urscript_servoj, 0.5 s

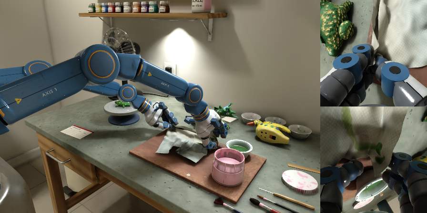R joints 0 66 -39 54 10 29 -15, 708 -404 54, 45 -28 -85, 88 0 47, 27, tips 0 -26 116, 15 24 118, -15 24 118. L joints -8 88 34 41 -36 21 27, 707 -200 49, 49 -61 -62, -86 -21 -47, 0, tips 0 4 116, 17 -8 120, -17 -8 120. Torso joints 132. Camera -23 -741 491, 72 59 -37, 63 -78 -1
servoj([0.0063, 1.1527, -0.6747, 0.9388, 0.1801, 0.5063, -0.2579]) # right
rq_move(194) # right
set_thumb([0.000, -0.026, 0.116]) # right
set_index([0.015, 0.024, 0.118]) # right
set_middle([-0.015, 0.024, 0.118]) # right
servoj([-0.1412, 1.5400, 0.5882, 0.7224, -0.6355, 0.3642, 0.4660]) # left
rq_move(255) # left
set_thumb([0.000, 0.004, 0.116]) # left
set_index([0.017, -0.008, 0.120]) # left
set_middle([-0.017, -0.008, 0.120]) # left
set_torso([0.132])

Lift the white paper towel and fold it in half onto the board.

servoj([-0.0878, 1.0416, -0.7140, 1.1295, 0.1918, 0.4557, -0.2796]) # right
rq_move(189) # right
set_index([0.015, 0.026, 0.118]) # right
set_middle([-0.015, 0.025, 0.118]) # right
servoj([-0.1412, 1.5444, 0.5897, 0.7183, -0.6357, 0.3642, 0.4634]) # left
set_thumb([0.000, -0.003, 0.111]) # left
set_index([0.015, -0.002, 0.117]) # left
set_middle([-0.015, -0.002, 0.117]) # left
set_torso([0.133])
